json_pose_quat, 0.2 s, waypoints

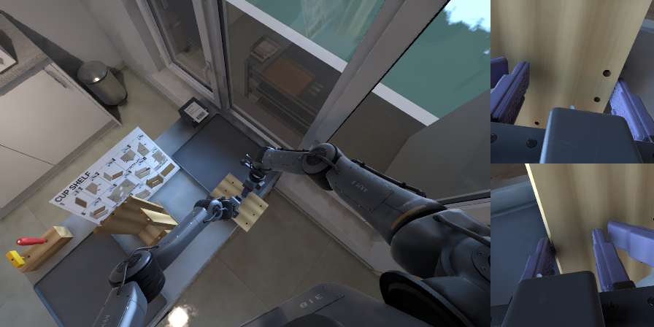R 392 -115 48, -19 38 -90, -39 81 43, 45. L 347 -24 47, 9 -18 -98, -43 88 -20, 91. Base. Camera 209 -21 1050, 30 -13 -94, -40 -92 0
{"right": {"position": [0.392, -0.115, 0.048], "rotation": [0.050, 0.218, -0.951, -0.213], "gripper": 0.045}, "left": {"position": [0.347, -0.024, 0.047], "rotation": [0.023, -0.223, 0.969, -0.100], "gripper": 0.091}, "base": [0.000, 0.000, 0.000]}

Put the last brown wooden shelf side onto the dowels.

{"right": {"position": [0.384, -0.100, 0.046], "rotation": [0.055, 0.221, -0.945, -0.234], "gripper": 0.043}, "left": {"position": [0.353, -0.038, 0.048], "rotation": [0.027, -0.224, 0.967, -0.123], "gripper": 0.088}}
